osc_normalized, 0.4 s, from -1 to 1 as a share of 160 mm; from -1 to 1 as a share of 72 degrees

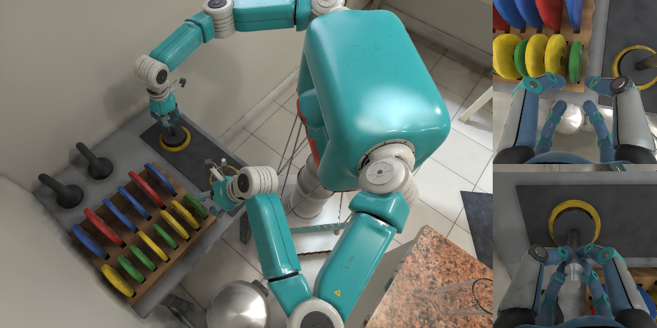R 555 -117 861, 0 0 -100, 5 100 0, 13, tips 0 -13 122, 12 0 122, 0 13 123, -15 0 122. L 425 194 906, 50 -20 -84, -5 -98 21, 35, tips 0 24 123, 24 0 123, 0 -24 123, -24 0 123. Base. Camera 382 499 1670, -7 -47 -88, -99 11 2

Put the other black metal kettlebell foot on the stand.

[-0.002, -0.002, -0.038, 0.000, 0.000, 0.000, 1.00, 0.000, 0.000, 0.000, 0.000, 0.000, 0.000, 0.000, 0.000, 0.000, 0.000, 0.006, 0.000, 0.000, 0.000, 0.000, 0.000, 0.000, 0.000, 0.44, 0.000, 0.000, 0.000, 0.000, 0.000, 0.000, 0.000, 0.000, 0.000, 0.000, 0.000, 0.000, 0.000, 0.000, 0.000]
